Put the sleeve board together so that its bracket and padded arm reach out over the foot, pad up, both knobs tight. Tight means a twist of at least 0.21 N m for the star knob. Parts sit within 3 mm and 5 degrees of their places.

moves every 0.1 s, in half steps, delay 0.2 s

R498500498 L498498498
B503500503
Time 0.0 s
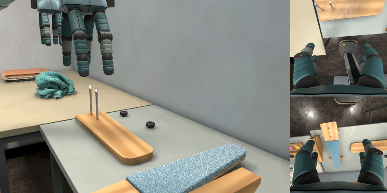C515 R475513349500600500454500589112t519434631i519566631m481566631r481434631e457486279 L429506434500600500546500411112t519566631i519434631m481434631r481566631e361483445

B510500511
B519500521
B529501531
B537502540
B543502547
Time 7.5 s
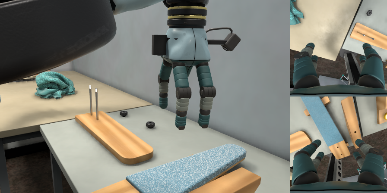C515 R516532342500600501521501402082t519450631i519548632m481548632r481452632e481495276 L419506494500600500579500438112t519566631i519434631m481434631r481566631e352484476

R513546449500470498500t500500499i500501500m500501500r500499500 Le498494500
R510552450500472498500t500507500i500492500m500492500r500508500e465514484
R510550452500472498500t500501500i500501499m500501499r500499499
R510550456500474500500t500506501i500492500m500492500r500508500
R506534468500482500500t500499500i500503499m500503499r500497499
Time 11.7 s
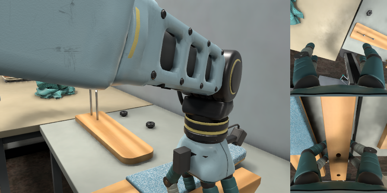C515 R521569325500600500556500417034t519475630i519525631m481525631r481474631e471494271 L419506494500600500579500438112t519566631i519434631m481434631r481566631e352484476

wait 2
R498486498e496506498
R496472498
R496448500
R496428500
R498414502e494502498
R498410508498502500500
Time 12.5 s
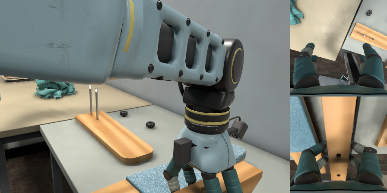C515 R521564324500600500556500417034t519475630i519525631m481525631r481475631e469494270 L419506494500600500579500438112t519566631i519434631m481434631r481566631e352483476

R492412532500508500500
R487414559500516500500
R478414581500522500500e561504525
R471418591500524500500
R463436598500530500500
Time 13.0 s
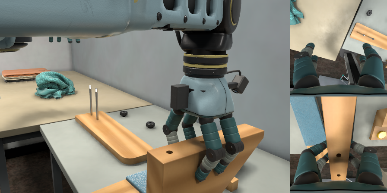C515 R520546330500600500551500414034t519475630i519525631m481525631r481475631e471494271 L419506494500600500579500438112t519566631i519434631m481434631r481566631e352483476

R455458606500534500500
R447474609500540500500
R442482611500540500500
R440484611502542500500
R440484611502542500500
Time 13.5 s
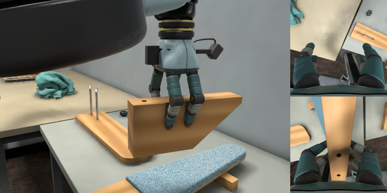C515 R512536352500600499529499404034t519475630i519525631m481525631r481475631e486493279 L419506494500600500579500438112t519566631i519434631m481434631r481566631e352483476

R441484609502542500500
R443482609502542500500
R444480611502542500500
R444480613502542500500e562492627
R446482613502542500500
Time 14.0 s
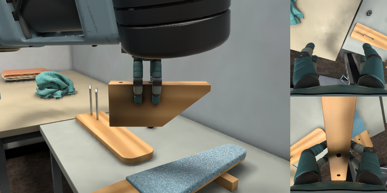C515 R500533375500600499499499400033t519475630i519525631m481525631r481475631e504493298 L419506494500600500579500438112t519566631i519434631m481434631r481566631e352483476

R448484612502542500500
R446486611502542500500
R444486611502540500500e513484633
R444486611502540500500
R444484611502542498500
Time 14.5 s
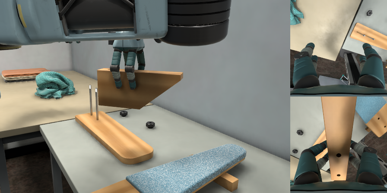C515 R489530398500600499469499405033t519476630i519525631m481525631r481475631e514491326 L419506494500600500579500438112t519566631i519434631m481434631r481566631e352483476

R442484611502542498500
R440484613502542498500
R440484611502542500500
R443484609502540500500
R447490600502536500500
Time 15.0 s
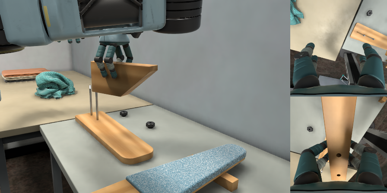C515 R477528422500600499442499419033t519476630i519525631m481525631r481475631e512487353 L419506494500600500579500438112t519566631i519434631m481434631r481566631e352483476

R449496594504530498500
R450500588504524498500
R450500586504522498500
R450500584502522500500
R450500582502522500500
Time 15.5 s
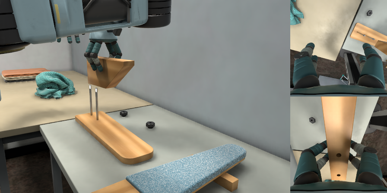C515 R466527443500600499425499434033t519476630i519525631m481525631r481475631e501485374 L419506494500600500579500438112t519566631i519434631m481434631r481566631e352483476

R458500570502516500500
R467500556502510498500
R476500543502506498500t500523492i500463482m500464482
R480500535
R487498521502502500500
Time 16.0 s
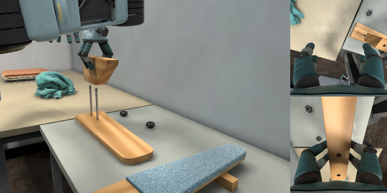C515 R457527458500600498417499444033t519476630i519525631m481525631r481475631e488484388 L419506494500600500579500438112t519566631i519434631m481434631r481566631e352483476

R494498510502502500500
hold
hold
hold
hold
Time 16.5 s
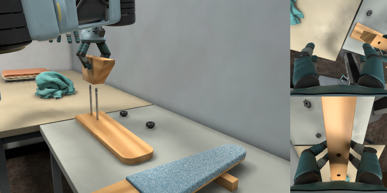C515 R455528462500600499416499445033t519476630i519525631m481525631r481475631e483484392 L419506494500600500579500438112t519566631i519434631m481434631r481566631e352483476

hold
R502496494
hold
hold
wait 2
R500500494
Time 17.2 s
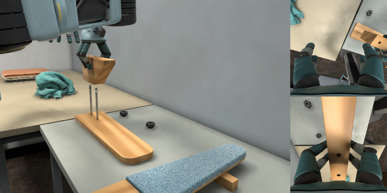C515 R455528462500600499416499445033t519476630i519525631m481525631r481475631e483484392 L419506494500600500579500438112t519566631i519434631m481434631r481566631e352483476

R502506492
R503510488
R503510488500498500500
R500512490
R500512494
hold
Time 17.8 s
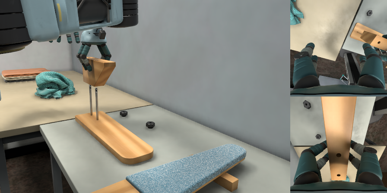C515 R455530461500600499416500445033t519476630i519525631m481525631r481475631e485485391 L419506494500600500579500438112t519566631i519434631m481434631r481566631e352483476

R498502496
hold
hold
hold
R500500496
